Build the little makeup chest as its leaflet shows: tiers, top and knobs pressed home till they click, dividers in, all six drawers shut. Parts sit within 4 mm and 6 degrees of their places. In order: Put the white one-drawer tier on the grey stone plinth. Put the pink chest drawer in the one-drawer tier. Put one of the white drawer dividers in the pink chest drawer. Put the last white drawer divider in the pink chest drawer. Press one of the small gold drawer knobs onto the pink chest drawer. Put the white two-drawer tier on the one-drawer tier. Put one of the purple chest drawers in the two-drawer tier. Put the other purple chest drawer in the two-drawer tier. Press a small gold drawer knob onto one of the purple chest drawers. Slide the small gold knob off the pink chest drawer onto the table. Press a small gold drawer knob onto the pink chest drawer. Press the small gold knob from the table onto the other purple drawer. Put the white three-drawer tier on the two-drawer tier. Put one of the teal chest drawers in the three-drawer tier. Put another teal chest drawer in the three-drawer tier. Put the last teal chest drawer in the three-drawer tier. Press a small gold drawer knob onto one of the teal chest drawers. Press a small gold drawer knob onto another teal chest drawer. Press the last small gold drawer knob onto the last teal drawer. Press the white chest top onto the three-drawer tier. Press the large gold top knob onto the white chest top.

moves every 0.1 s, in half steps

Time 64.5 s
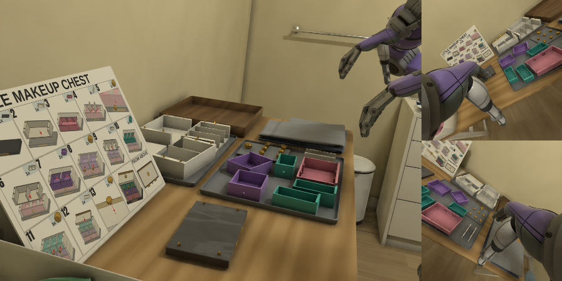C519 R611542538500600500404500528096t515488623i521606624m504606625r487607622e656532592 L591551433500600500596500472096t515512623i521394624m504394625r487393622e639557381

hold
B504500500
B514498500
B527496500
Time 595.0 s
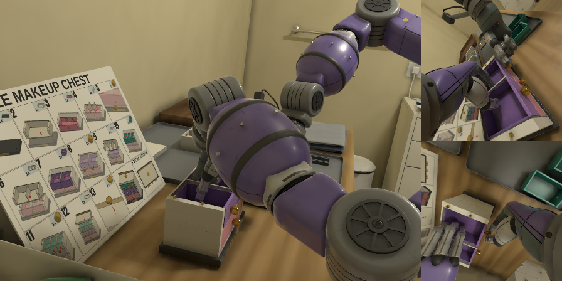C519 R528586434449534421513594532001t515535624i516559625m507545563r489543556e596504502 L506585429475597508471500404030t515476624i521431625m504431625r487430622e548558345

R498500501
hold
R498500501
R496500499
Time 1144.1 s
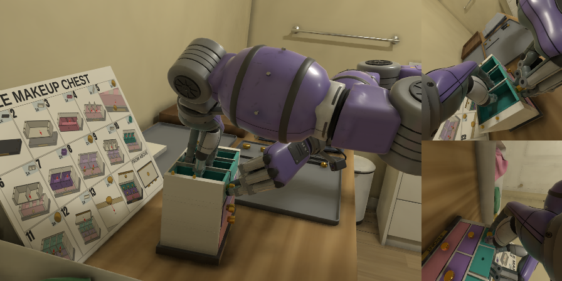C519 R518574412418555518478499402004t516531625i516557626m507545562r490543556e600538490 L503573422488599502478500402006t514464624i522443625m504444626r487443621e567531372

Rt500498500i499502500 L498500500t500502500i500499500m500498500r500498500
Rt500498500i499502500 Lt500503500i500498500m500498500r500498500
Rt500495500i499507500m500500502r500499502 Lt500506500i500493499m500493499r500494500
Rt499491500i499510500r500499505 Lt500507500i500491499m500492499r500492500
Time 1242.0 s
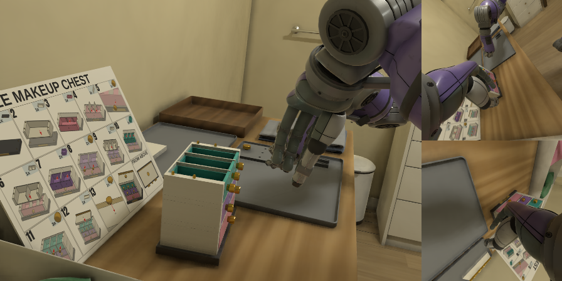C519 R542578465440554560469553421015t515526625i515568625m507544574r490540566e618557511 L534550377480598502488500401024t515473624i521434626m504434626r487434621e593528313

R492500525480530499500
R490500524479532501500
R490500524479532501500
R488500526477530501500
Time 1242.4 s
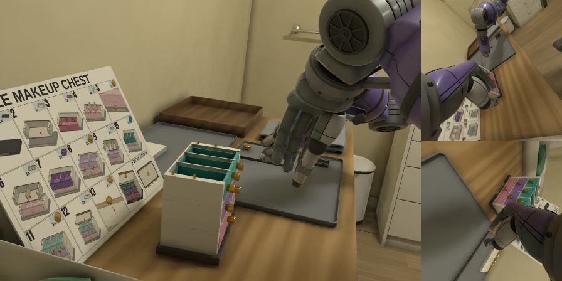C519 R541578472457565563448539424015t515526625i515568625m507544574r490540566e619559511 L534550377480598502488500401024t515473624i521434626m504434626r487434621e593528313

R488500526477530501500
R486500525479530501500
R486500524479532501500
R486500524479530501500
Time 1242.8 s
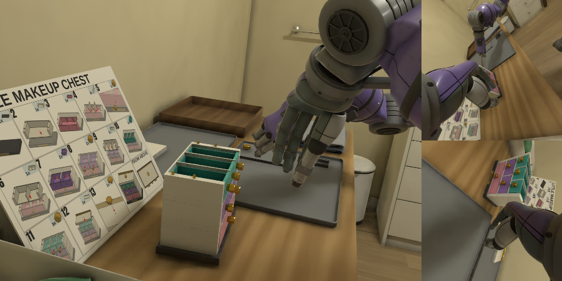C519 R538579477470575559431526432015t515526625i515568625m507544574r490540566e619561511 L534550377480598502488500401024t515473624i521434626m504434626r487434621e593528313

R484502527479530501500
R482502527479530503500
R482502525479532503500
R482502525479532503500
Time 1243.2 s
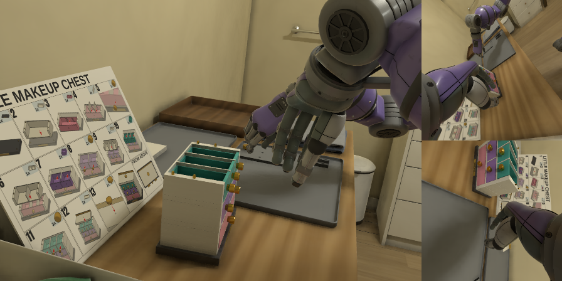C519 R535579482482583552417515447015t515526625i515568625m507544574r490540566e619562509 L534550377480598502488500401024t515473624i521434626m504434626r487434621e593528313

R482502525479530503500
R482502527479530503500
R482500527479530503500
R480502526479532503500
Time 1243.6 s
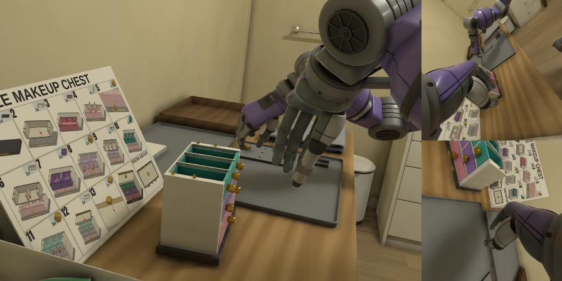C519 R532580487491591541407506465015t515526625i515568625m507544574r490540566e619563508 L534550377480598502488500401024t515473624i521434626m504434626r487434621e593528313

R480504524481532504500
R481504522480530506500
R480502524478530505500
R482502525478530505500
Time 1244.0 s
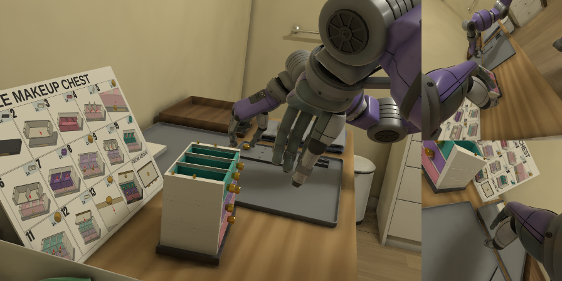C519 R528581492496596527401499488015t515526625i515568625m507544574r490540566e617564506 L534550377480598502488500401024t515473624i521434626m504434626r487434621e593528313

R480500524480530506500
R480502524480530506500e493494496
R478502524480532506500
R478502524480532506500
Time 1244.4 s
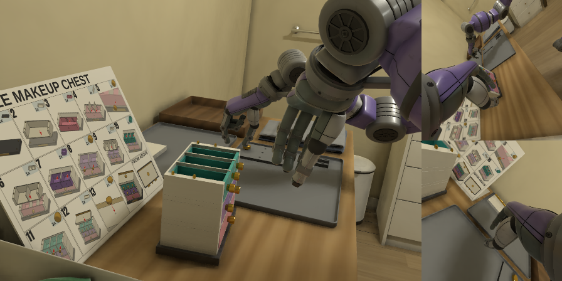C519 R523581497497599513401495511015t515526625i515568625m507544574r490540566e616563505 L534550377480598502488500401024t515473624i521434626m504434626r487434621e593528313

R479502522481528504500
R484502517485522505500
R489502512489516504500
R496502507
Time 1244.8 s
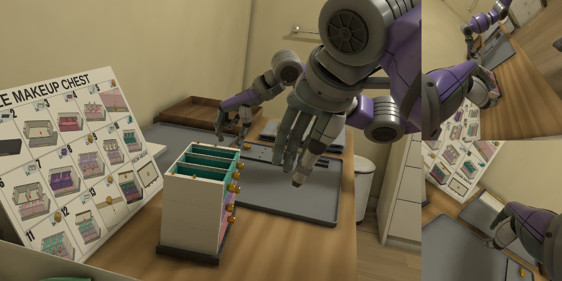C519 R520582500496600502404495528015t515526625i515568625m507544574r490540566e614562503 L534550377480598502488500401024t515473624i521434626m504434626r487434621e593528313

hold
R500500500500502500500
hold
hold
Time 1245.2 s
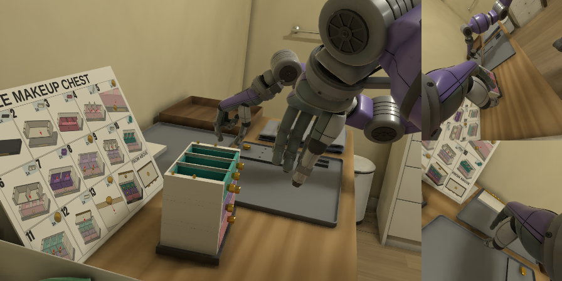C519 R520582500495600501405495530015t515526625i515568625m507544574r490540566e614562503 L534550377480598502488500401024t515473624i521434626m504434626r487434621e593528313

Ri500501500
Rt500493501i500510500m499501504r500500501
Rt499473501i500525499m498511522r499502515
Rt499455493i500548488m496545539r497525542
Rt500452485i504548483m496577529r496562546
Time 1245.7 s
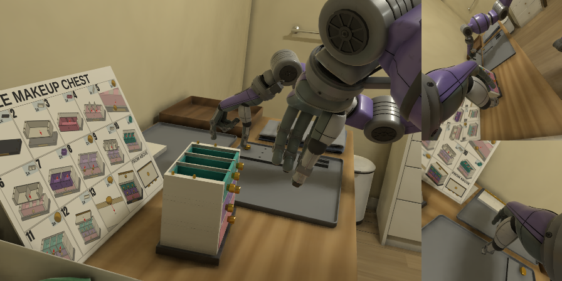C519 R520582500495600501405495530060t514500626i515595623m505556599r489543586e614562503 L534550377480598502488500401024t515473624i521434626m504434626r487434621e593528313

Rt499464482i506531487m499574509r497587519
Rt500481486i505516490r500566496
Rt501492493i503506496m502516494
Rt501497497r501509495
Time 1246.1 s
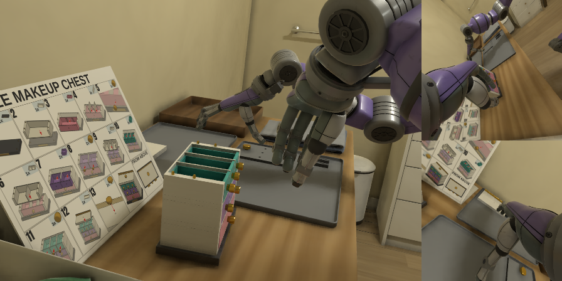C519 R520582500495600501405495530096t514465607i521629608m503629609r487628606e614562503 L534550377480598502488500401024t515473624i521434626m504434626r487434621e593528313

Rt501499499 B501500500
B508500500
B520500500
B534500499
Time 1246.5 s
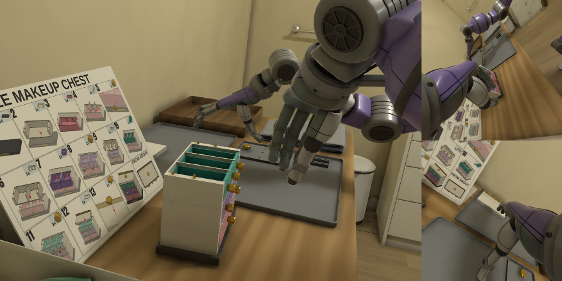C519 R517581501495600501405495530096t515464607i521629607m504630608r487631605e611562504 L531550377479598502489500401024t515473624i521434626m504434626r487434621e590528314

B547500499
B556500499
B561500500
B561500499
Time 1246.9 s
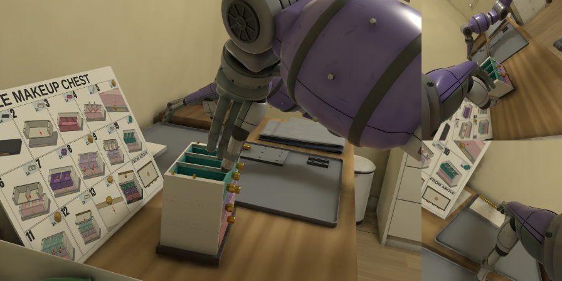C519 R495582508495600501405495530096t515464606i521629607m504630608r487631605e589562510 L509551385480598502488500401024t515473624i521434626m504434626r487434621e568528320

B559500499
B553500499
B544500500
B532500500
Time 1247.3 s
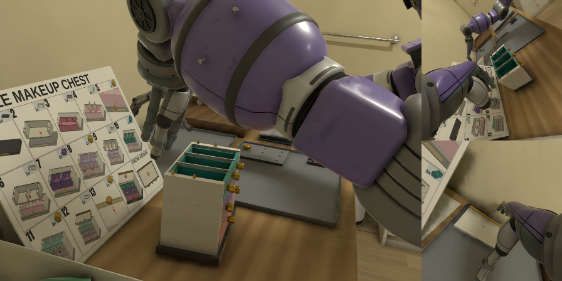C519 R472583515496600501405496531096t515464606i521629607m504630608r487631605e568562517 L486551392480598502488500401024t515473624i521434626m504434626r487434621e546528327

B519500500
hold
hold
hold
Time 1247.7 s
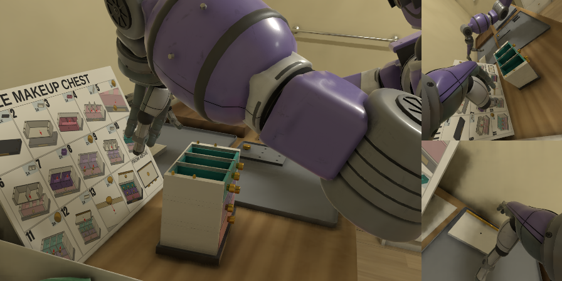C519 R468582517496600501405495531096t515464606i521629607m504630608r487631605e563562518 L482550393480598502488500401024t515473624i521434626m504434626r487434621e541528328

hold
hold
R500500502
hold
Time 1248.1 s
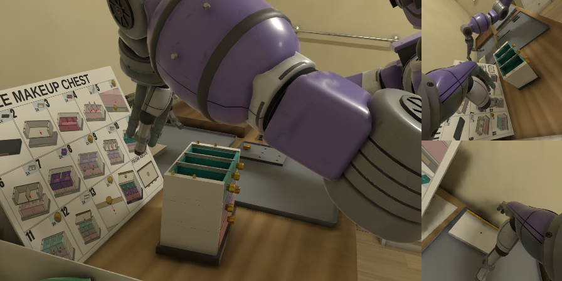C519 R468582517496600501405495531096t515464606i521629607m504630608r487631605e563562518 L482550393480598502488500401024t515473624i521434626m504434626r487434621e541528328

hold
hold
R496506501t500505504i500495504m500495504r500494505
R489510502t500511509i500490509m500489509r500489509
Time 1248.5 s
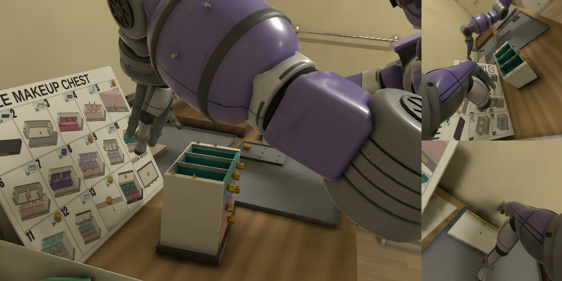C519 R468583517496600501405495531096t515466609i521627610m504628611r487628608e563562518 L482550393480598502488500401024t515473624i521434626m504434626r487434621e541528328

R484516500t500512509i500488509m500488509r500487510
R480520499t500509507i500488509m500488509r500487509
R479524501t500506504i500491506m500490507r500494504
R481524504501498502500t500504502i500495503m500495503r500495503
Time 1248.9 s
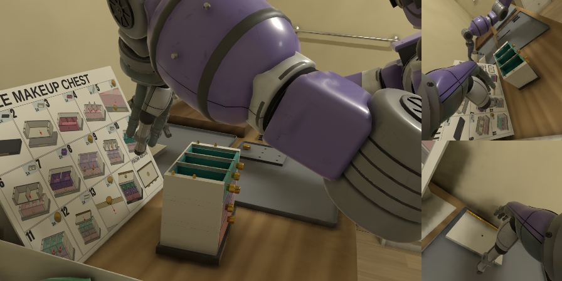C519 R464587517496600501405496530096t515478618i521613620m504613622r487614617e561561516 L482550393480598502488500401024t515473624i521434626m504434626r487434621e541528328

R483522504t500504502i500496502m500496502r500497502
R487520503t500505503r500497502
R489518504t500502501i500496502m500497501
R493518503t500510503i499489504m500494502
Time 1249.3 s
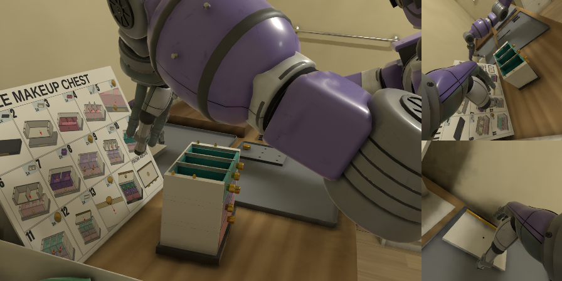C519 R461591518495600501405495530096t515483620i521610622m504610623r487611619e560561514 L482550393480598502488500401024t515473624i521434626m504434626r487434621e541528328

R493518503t500498499i500500501m500500501
R493518503t500506502i500499500m500499500
R496516501t500497499i500505498m500503499
R498510500
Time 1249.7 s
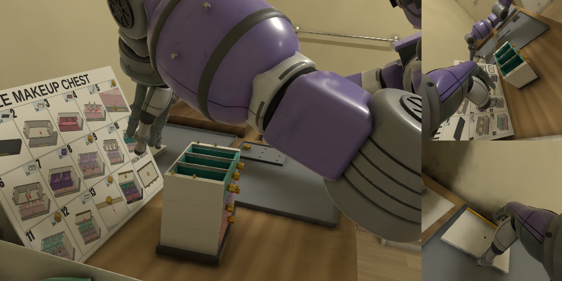C519 R460595518495600502405495530096t515487622i521607623m504609624r487611620e559562513 L482550393480598502488500401024t515473624i521434626m504434626r487434621e541528328

R498506500
hold
R500500500
hold
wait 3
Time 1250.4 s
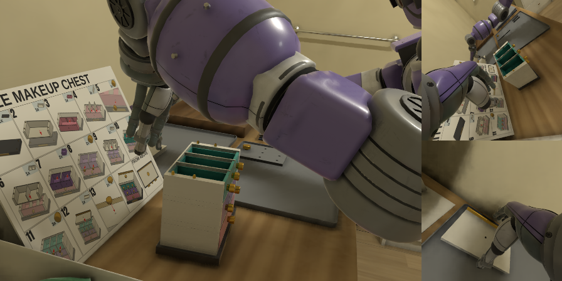C519 R460595518495600502405494530096t515484620i521610622m504610623r487611620e559562513 L482550393480598502488500401024t515473624i521434626m504434626r487434621e541528328

R500504500
R502508500
R502512499
R502512500
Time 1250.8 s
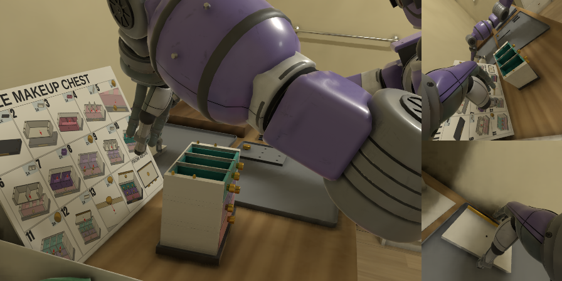C519 R460597518495600502405495530096t515484620i521610622m504610623r487611620e560563513 L482550393480598502488500401024t515473624i521434626m504434626r487434621e541528328

R500514500
R500514500
R500510498
R502508500
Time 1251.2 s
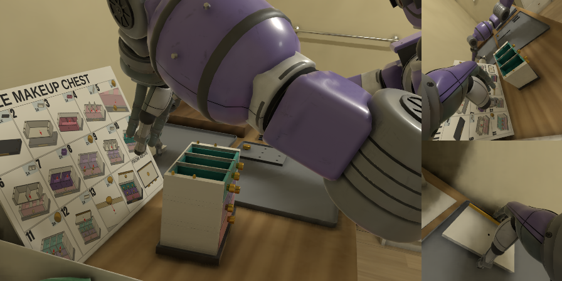C519 R460600518495600501405495530096t515484620i521610622m504610623r487611620e560564512 L482550393480598502488500401024t515473624i521434626m504434626r487434621e541528328

R502508500
R500510500
R500510500
R500508498
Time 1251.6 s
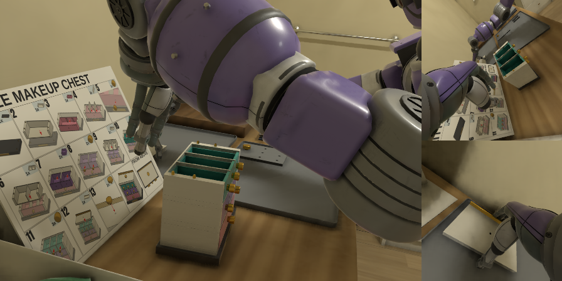C519 R460602518495600501405495530096t515484620i521610622m504610623r487611620e560564512 L482550393480598502488500401024t515473624i521434626m504434626r487434621e541528328

R500506500
R500504500
hold
hold
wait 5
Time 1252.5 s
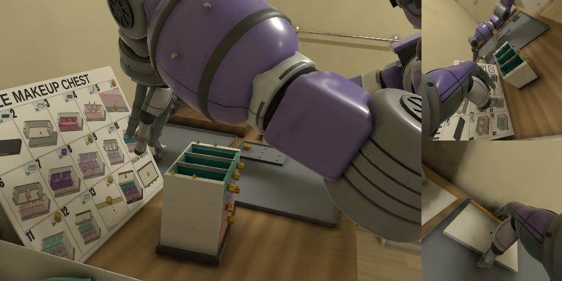C519 R460602518495600501405494530096t515484620i521610622m504610623r487611620e561565512 L482550393480598502488500401024t515473624i521434626m504434626r487434621e541528328

R498500501t500503502i500495502m500495502r500495502
R497498503
R498498501t500504502i500495502r500495502
Rt500504502i500501500m500496501r500496501
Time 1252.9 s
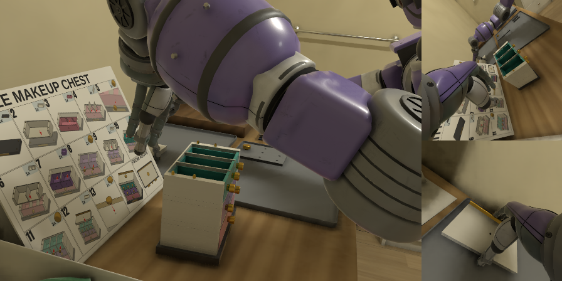C519 R460602519495600501405495530096t515487623i521606624m504605625r488606622e560564512 L482550393480598502488500401024t515473624i521434626m504434626r487434621e541528328

Rm500494500r500495500
Rt500503501i500502499r500496500
Rt500503501m500501500r500496500
Rt500505501i500496501m500499500r500499500
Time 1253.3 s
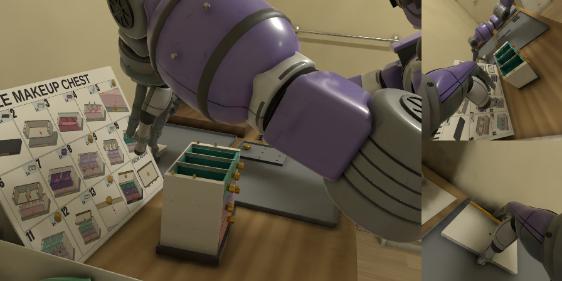C519 R460602519495600501405495530096t515489623i521608623m504603625r488602622e560564512 L482550393480598502488500401024t515473624i521434626m504434626r487434621e541528328

Rt500517504i500490504m500495501r500498500
Rt501528504i500484505m500491501r500496501
Rt501529504i499485504m500490501r500494501
Rt501531504i499483504m500489500
Ri499482504m500489500r500495501
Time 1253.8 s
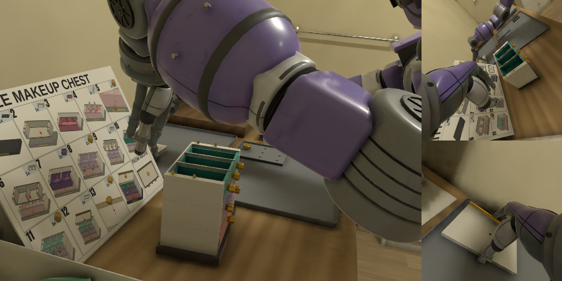C519 R460602519495600501405495530096t515491624i521604625m504601626r487601622e560564512 L482550393480598502488500401024t515473624i521434626m504434626r487434621e541528328

R500500500i500483504
R500498500
R500494500
R500490498
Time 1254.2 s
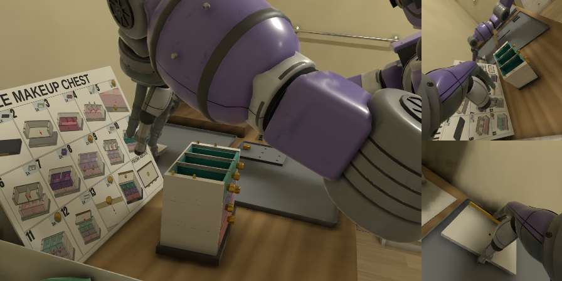C519 R460601519495600501405495530096t515491624i521604625m504600626r487601622e560564512 L482550393480598502488500401024t515473624i521434626m504434626r487434621e541528328

R502484499
R504482499
R506478499t499532503i499485503
R509480498t501518499i499489501m500493500r500498500
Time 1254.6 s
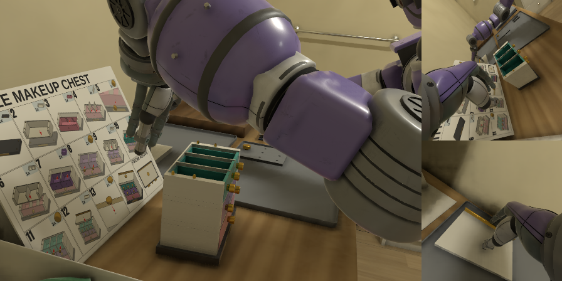C519 R461597518495600501405495530054t515521628i520588628m504591626r487597623e560564513 L482550393480598502488500401024t515473624i521434626m504434626r487434621e541528328

R509476498t500509498i500493500m500495500
R507476497t501517493i500479496m500480498
R505480497t501521490i500477494m500477497r500498500
R502486499t499503499i501517497m500499500r500498499
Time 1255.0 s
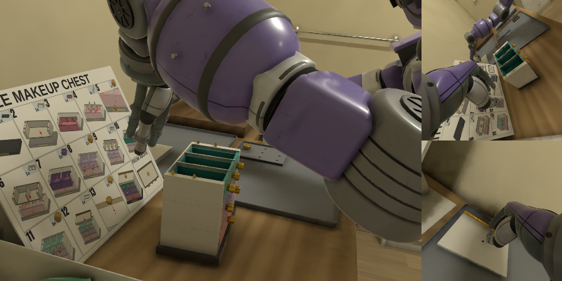C519 R462593518495600502405494530011t517541620i520566624m504570624r487595622e561563514 L482550393480598502488500401024t515473624i521434626m504434626r487434621e541528328

R502494500t499492503i501522500m500504501r500498499
Ri501514500m500501501r500497499
Rt500497501i500497499m500495500r500495500
Rt500501500i500494500m500495500r500495500
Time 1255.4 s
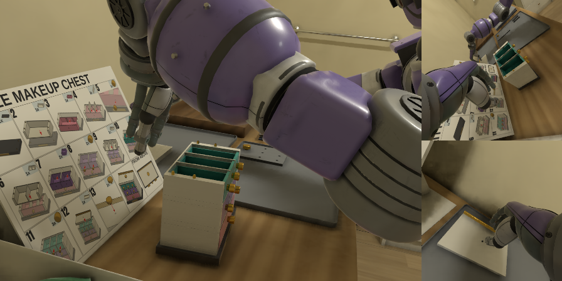C519 R462592518495600502405494530032t515532624i521584625m504573625r488590621e561563514 L482550393480598502488500401024t515473624i521434626m504434626r487434621e541528328

Rt500502500i500494500m500495500r500495500
Rt500501500i500494500m500495500r500495500
Ri500495500m500495500r500495500
Ri500495500m500495500r500495500
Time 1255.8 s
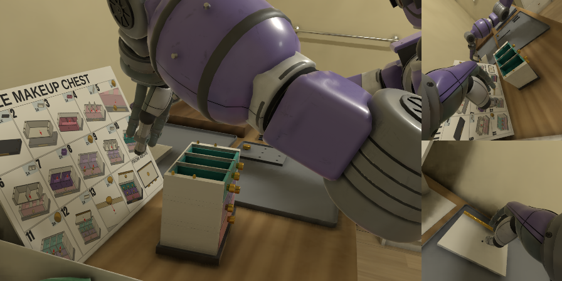C519 R462592518495600502405495530024t515533624i521578625m504567625r488584621e561563514 L482550393480598502488500401024t515473624i521434626m504434626r487434621e541528328

Rt500501500i500495500m500495500r500495500
Ri500496500m500495500r500495500
Rt500502500i500496500m500495500r500495500
Ri500496500m500495500r500495500
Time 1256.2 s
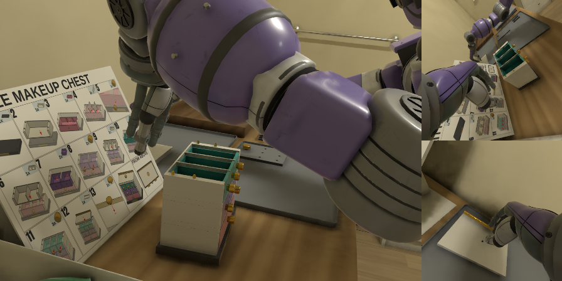C519 R462592518495600502405495530017t515534624i521572625m504560625r488578622e561563514 L482550393480598502488500401024t515473624i521434626m504434626r487434621e541528328

Rt500502500i500496500m500495500r500495500
Rt500502500i500496500m500495500r500495500
Rt500502500i500496500m500495500r500495500
Rt499502500i500496500m500495500r500495500
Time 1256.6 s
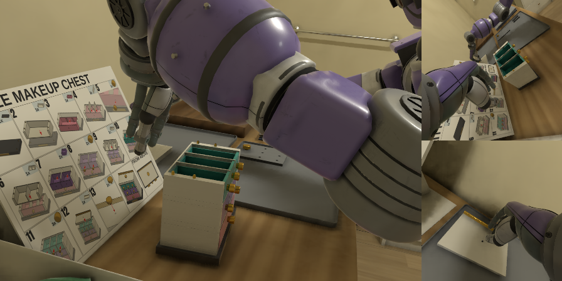C519 R462592518495600502405495530009t516537624i521567625m504554625r488571622e561563514 L482550393480598502488500401024t515473624i521434626m504434626r487434621e541528328

Rt499503500i500496500m500495500r500495500
Ri500496500m500497500r500495500
Rt500503500i500496500r500495500
Rt500503500i500496500r500495500
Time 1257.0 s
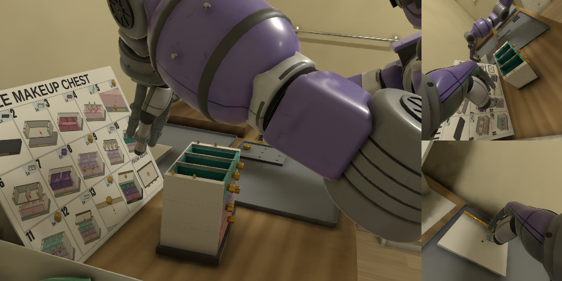C519 R462592518495600501405495530001t515540624i521562625m504550625r488565622e561563514 L482550393480598502488500401024t515473624i521434626m504434626r487434621e541528328

Rt500488500i500506500m500506500r500508500
Rt502486501i499510501r501511502
Rt502475502i499512502m501506500r501512502
Rt501475501i500512501m500512504r500512501
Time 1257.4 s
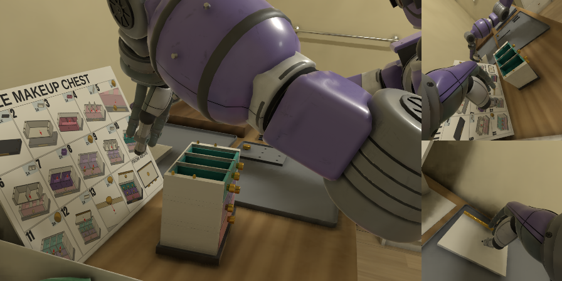C519 R462592518495600502405495530029t517521626i520573627m505557625r488576623e561563514 L482550393480598502488500401024t515473624i521434626m504434626r487434621e541528328

Rt499476499i501512501m500512504r499512501
Rt498481498i501512500m500512503r499512500
Rt499489499i501512500m500512503r499512500
Ri500512499m500512502r500512499
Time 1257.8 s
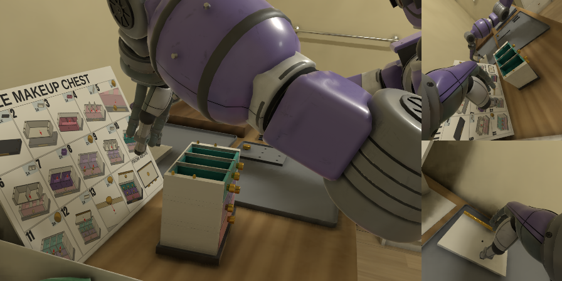C519 R462592518495600502405495530067t515498625i521588627m504574631r487592624e561563514 L482550393480598502488500401024t515473624i521434626m504434626r487434621e541528328

Ri500512499m500513502r500512498
Ri500512498m500513501r500512498
Ri501512497m500513501r499512497
Ri501512497m500513500r499512496
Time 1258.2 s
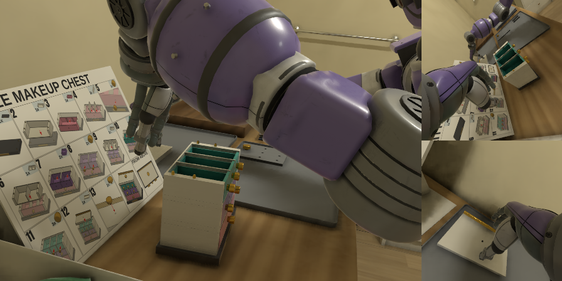C519 R462592518495600502405495530084t515498625i522604624m504590632r487608621e561563514 L482550393480598502488500401024t515473624i521434626m504434626r487434621e541528328

Ri501512496m500513499r499512496
Ri500506498m500505498
Ri500506497m500508498r500506498
Rm500508498r500504498
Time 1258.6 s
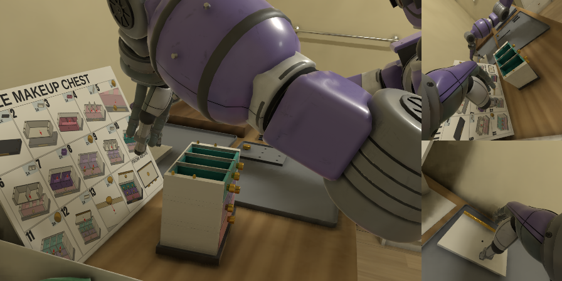C519 R462592518495600502405494530094t515498625i522613621m504601630r486619617e561563514 L482550393480598502488500401024t515473624i521434626m504434626r487434621e541528328

Ri500505497m500510497
Ri500505498m500508497
Rm500508497
Ri501505497m500509496
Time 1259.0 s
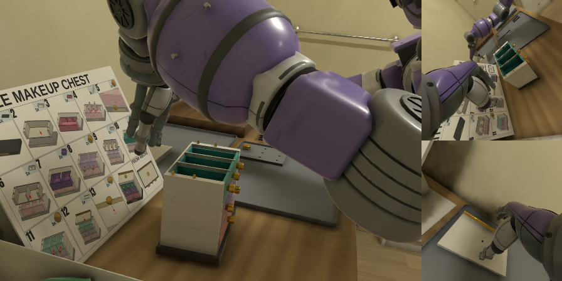C519 R462592518495600502405495530096t515498625i522617619m504611627r486621616e561563514 L482550393480598502488500401024t515473624i521434626m504434626r487434621e541528328

Rm500509496
Ri500502499m500509496
hold
hold
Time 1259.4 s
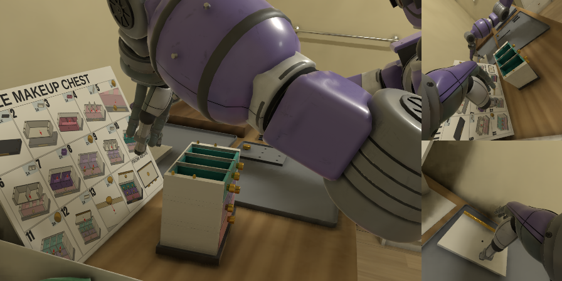C519 R462592518495600501405495530096t515498625i523620617m504623622r486621616e561563514 L482550393480598502488500401024t515473624i521434626m504434626r487434621e541528328

R502504499t499496499
R504508499500500498500t499494498
R506512499t499494499
R509514498499500498500t499495499
